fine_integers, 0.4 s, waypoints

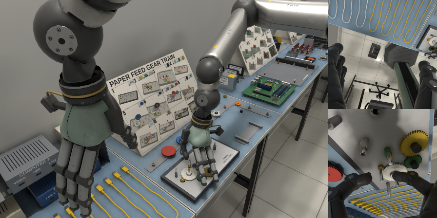R 458 23 844, 10 26 -96, -85 53 5, 32, tips 0 -26 128, 23 102 130, 0 24 131, -23 102 129. L 474 341 1121, 0 0 -100, 0 -100 0, 126, tips 0 76 145, 23 -74 147, 0 -74 147, -23 -74 147. Base. Camera 233 533 1426, 44 -71 -55, -87 -49 -5
45828,2327,84364,-14055,25490,2623,3150,0,-2565,12849,2303,10225,12955,0,2356,13075,-2303,10219,12947,47411,34134,112054,31398,5,-31,12610,0,7574,14486,2303,-7408,14653,0,-7408,14653,-2303,-7408,14653,0,0,0

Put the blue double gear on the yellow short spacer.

45829,2193,87123,-14054,25489,2625,3228,0,-2552,12854,2303,10242,12939,0,2361,13004,-2303,10210,12957,47414,34155,112046,31407,4,-38,12610,0,7575,14486,2303,-7410,14652,0,-7410,14652,-2303,-7410,14652,0,-11,4
